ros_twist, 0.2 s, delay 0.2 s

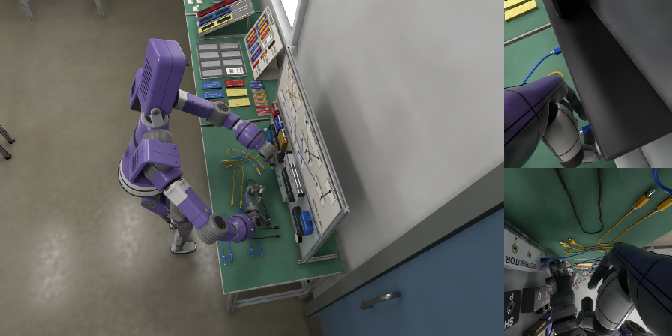R 457 -151 146, 52 76 39, -32 60 -73, 6, tips 18 32 106, 18 62 107, 6 44 74, -10 41 66. L 564 -4 56, 25 -36 -90, -1 -93 37, 10, tips 18 -29 106, 18 -64 108, 7 -44 73, -10 -40 65. Base. Camera 153 -886 1576, 17 50 -85, 98 -19 8

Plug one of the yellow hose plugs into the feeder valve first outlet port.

right_twist: {linear: {x: 0.000, y: 0.000, z: 0.000}, angular: {x: 0.00, y: 0.00, z: 0.00}}
right_gripper: {position: 0.007}
right_thumb: {thumb_x: 0.000, thumb_y: 0.000, thumb_z: 0.000}
right_index: {index_x: 0.000, index_y: 0.000, index_z: 0.000}
right_middle: {middle_x: 0.000, middle_y: 0.000, middle_z: 0.000}
right_ring: {ring_x: 0.000, ring_y: 0.000, ring_z: 0.000}
left_twist: {linear: {x: -0.064, y: 0.009, z: 0.028}, angular: {x: 0.00, y: 0.00, z: 0.00}}
left_gripper: {position: 0.009}
left_thumb: {thumb_x: 0.000, thumb_y: 0.000, thumb_z: 0.000}
left_index: {index_x: 0.000, index_y: 0.000, index_z: 0.000}
left_middle: {middle_x: 0.000, middle_y: 0.000, middle_z: 0.000}
left_ring: {ring_x: 0.000, ring_y: 0.000, ring_z: 0.000}
cmd_vel: {linear: {x: 0.000, y: 0.000}, angular: {z: 0.00}}
